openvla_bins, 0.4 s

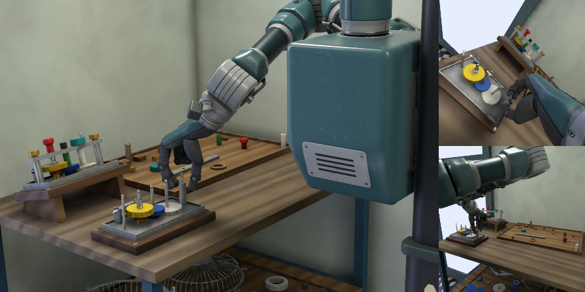R -71 70 1403, 3 96 28, -88 -11 47, 26, tips 15 26 124, 24 67 126, 7 68 126, -10 40 65, -22 39 59. Camera 518, -3 -96 -27

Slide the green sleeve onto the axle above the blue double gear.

127 104 121 128 128 128 69 128 128 128 128 128 128 128 128 128 128 128 128 128 128 128
